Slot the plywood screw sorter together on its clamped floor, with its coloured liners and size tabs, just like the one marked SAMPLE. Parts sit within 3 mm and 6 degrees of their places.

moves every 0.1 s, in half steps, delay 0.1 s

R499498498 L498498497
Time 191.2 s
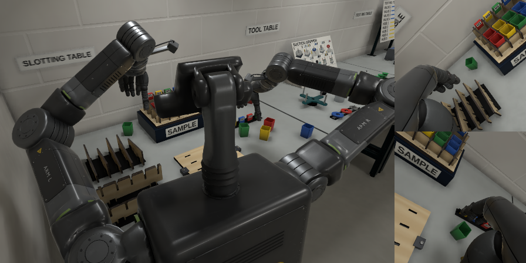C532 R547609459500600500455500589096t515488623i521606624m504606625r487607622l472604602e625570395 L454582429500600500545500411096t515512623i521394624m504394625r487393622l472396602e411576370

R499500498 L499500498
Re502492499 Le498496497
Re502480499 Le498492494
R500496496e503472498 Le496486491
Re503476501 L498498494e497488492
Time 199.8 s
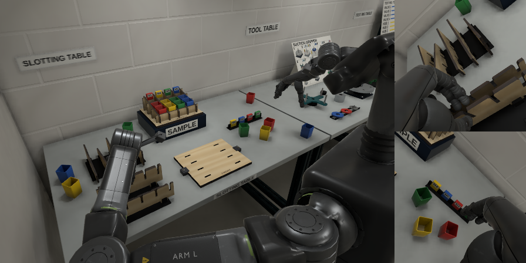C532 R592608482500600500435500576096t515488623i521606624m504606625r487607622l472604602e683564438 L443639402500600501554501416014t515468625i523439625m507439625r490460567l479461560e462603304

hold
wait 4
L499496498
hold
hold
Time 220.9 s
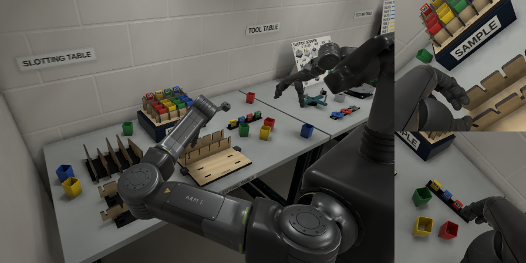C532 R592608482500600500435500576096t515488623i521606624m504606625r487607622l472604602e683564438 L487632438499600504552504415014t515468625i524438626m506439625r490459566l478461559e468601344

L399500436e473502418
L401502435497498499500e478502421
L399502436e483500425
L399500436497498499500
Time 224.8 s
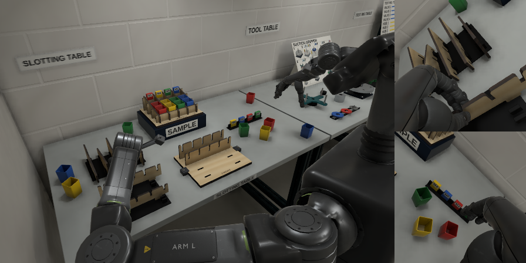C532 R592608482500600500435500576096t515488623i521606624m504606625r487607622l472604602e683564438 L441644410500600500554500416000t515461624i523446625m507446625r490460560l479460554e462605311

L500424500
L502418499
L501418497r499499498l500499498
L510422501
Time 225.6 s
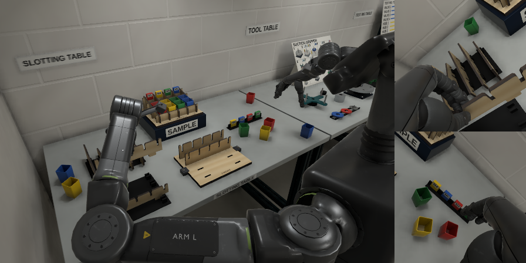C532 R592608482500600500435500576096t515488623i521606624m504606625r487607622l472604602e683564438 L447618412498600502554503416000t515461624i523446625m507446625r490458556l478458551e462595316

L602516536510500505500
L608520538510500505500
L608524538510500505500
L608522538509500506500
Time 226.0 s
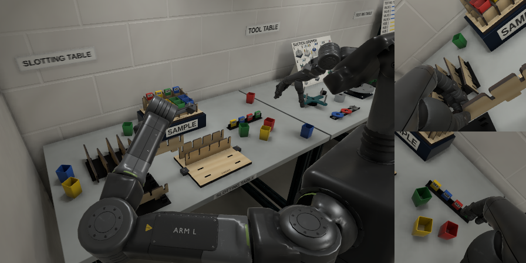C532 R592608482500600500435500576096t515488623i521606624m504606625r487607622l472604602e683564438 L468621420494599509554511416000t515461624i523446625m507446625r490458556l478458551e462598324

L608524538509500506500e512510563
L609522539510502505500e517510570
L608524538510502505500e523514576
L607526536510500505500e529518581
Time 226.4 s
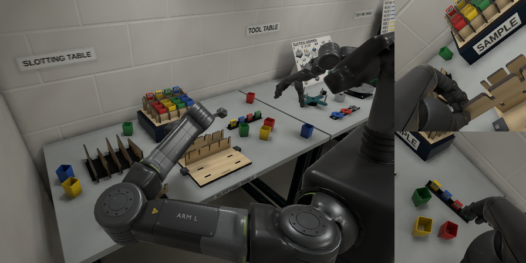C532 R592608482500600500435500576096t515488623i521606624m504606625r487607622l472604602e683564438 L490626429490598516553519417000t515461624i523446625m507446625r490458556l478458551e465601338

L605526537512500507500e538518588
L602534536510500505500e541522585
L593542533509500506500
L569548522508500505500
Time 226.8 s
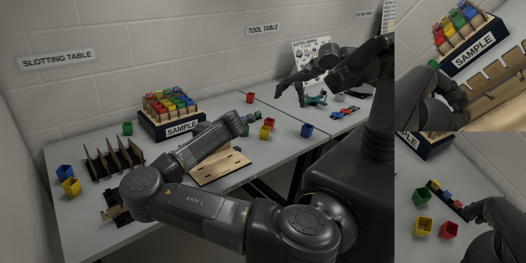C532 R592608482500600500435500576096t515488623i521606624m504606625r487607622l472604602e683564438 L511633437486596523552527419000t515461624i523446625m507446625r490458556l478458551e473605354

L534550509
L506538498
hold
L498504497
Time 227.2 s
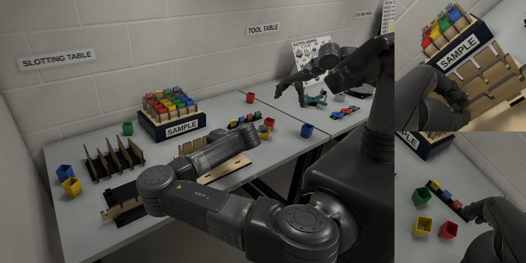C532 R592608482500600500435500576096t515488623i521606624m504606625r487607622l472604602e683564438 L517642440484595525552530420000t515461624i523446625m507446625r490458556l478458551e476611357

hold
hold
L502504499501498502500
L502512499502498503500
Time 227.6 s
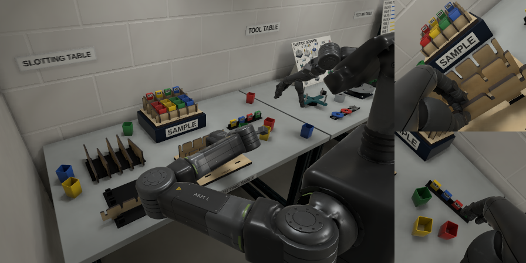C532 R592608482500600500435500576096t515488623i521606624m504606625r487607622l472604602e683564438 L517642440484595525552530420000t515461624i523446625m507446625r490458556l478458551e476611357

L503512498
L501506494
L503500493
L503500491
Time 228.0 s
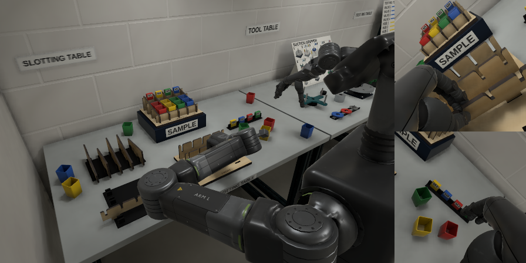C532 R592608482500600500435500576096t515488623i521606624m504606625r487607622l472604602e683564438 L518644439483595526552531420000t515461624i523446625m507446625r490458556l478458551e477612357

L505502490
L503502491
L501502497493500497500
L495500503487500492500t502479492i498511496m499511494r500499500e502486506
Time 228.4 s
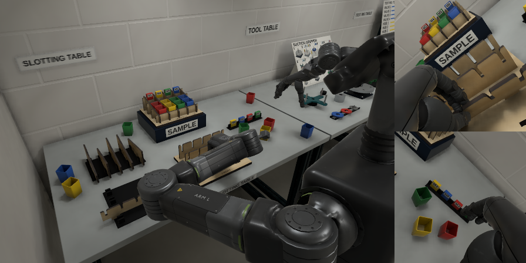C532 R592608482500600500435500576096t515488623i521606624m504606625r487607622l472604602e683564438 L518645438483595526552531420000t515461624i523446625m507446625r490458556l478458551e477613357

L489502512479500485500
L486504519474500481500
L488508518475500483500
L490512514480500487500
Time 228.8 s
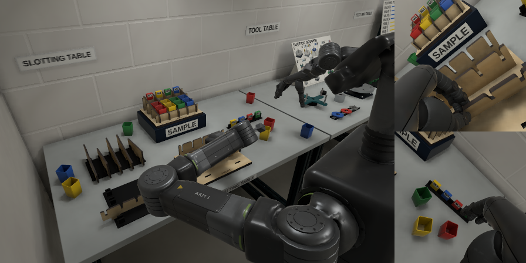C532 R592608482500600500435500576096t515488623i521606624m504606625r487607622l472604602e683564438 L517645441492599511554514417000t515461624i524447625m508447624r490457556l478458551e477610359

L494512506488500493500
L497506502
hold
hold
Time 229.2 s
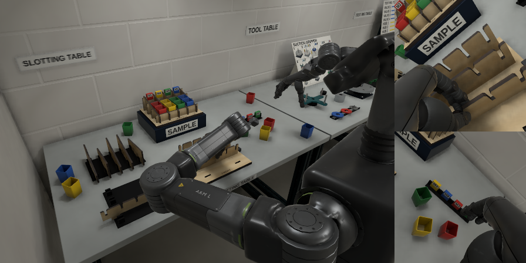C532 R592608482500600500435500576096t515488623i521606624m504606625r487607622l472604602e683564438 L516647442496600504555506416000t515461624i524447625m508447625r490457556l478458551e478610360

hold
hold
L501502497t501489496i499505498m499506497
Lt501500500i500501500m500501500
Lt500501500i500499500m500499500
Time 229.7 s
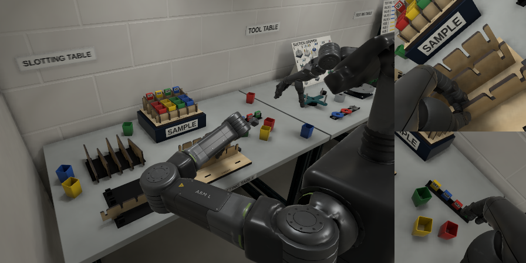C532 R592608482500600500435500576096t515488623i521606624m504606625r487607622l472604602e683564438 L516647442496600505555506416001t516462624i524446626m508446625r490457556l478458551e478610360

Lt500501500i500498500m500498500
Lt500501500i500498500m500498500
Lt500502500i500497500m500497500
Lt500505500i500494500m500494500r500500503l500501503
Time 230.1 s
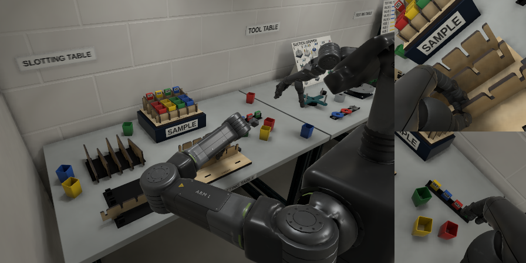C532 R592608482500600500435500576096t515488623i521606624m504606625r487607622l472604602e683564438 L516647442496600504555506416005t515464625i524444626m508444625r490457556l478458551e478610360

Lt500504500m499495500r500501504
Lt500502500r500502507l501502506
Ll500501504
L499486498r500499503l500500503
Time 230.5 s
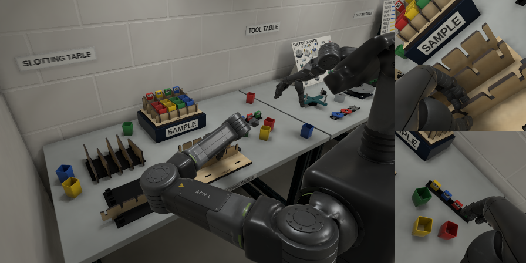C532 R592608482500600500435500576096t515488623i521606624m504606625r487607622l472604602e683564438 L516647442496600504554506416014t515468625i524439626m507439625r490459562l479460556e478610360

L499464498r500500502l500500502
L492444491r500500502
L477436479r500501502
L455448460499500498500l501500501e468470459
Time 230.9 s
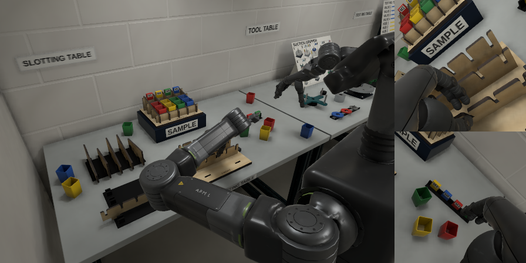C532 R592608482500600500435500576096t515488623i521606624m504606625r487607622l472604602e683564438 L515640441496600504554506416014t515468625i524438626m507439625r490459565l478460558e477606359

L434468443e458480435
L421484432e455492415
L416494428497500499500e456500407
L413498428l500501501e462502401
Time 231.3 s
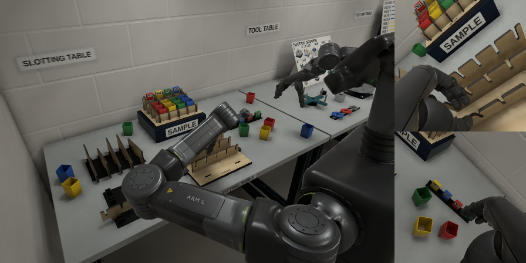C532 R592608482500600500435500576096t515488623i521606624m504606625r487607622l472604602e683564438 L502634430497600504555505416014t515468625i524438626m507439625r490460566l479460559e468603343

L413502425496500498500e469502396
L414500427e475500392
L414500427499500498500e483498392
L413502428499500498500
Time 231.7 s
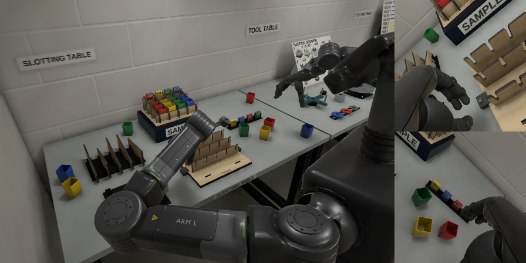C532 R592608482500600500435500576096t515488623i521606624m504606625r487607622l472604602e683564438 L484634416498600502554503416014t515468625i524438626m507439625r490460566l479461560e462603322

L412502426
L414500427499500498500
L413502425496500498500
L416504428
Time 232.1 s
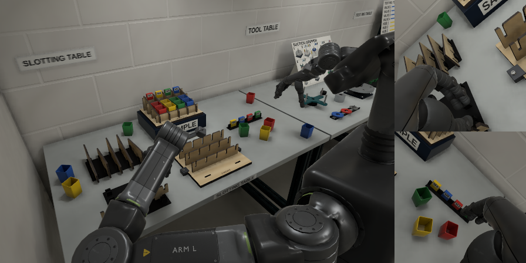C532 R592608482500600500435500576096t515488623i521606624m504606625r487607622l472604602e683564438 L467635401499600501554502416014t515468625i524438626m507439625r490460566l479461560e463603302

L418508432
L433512444499500498500
L451518458
L473518477
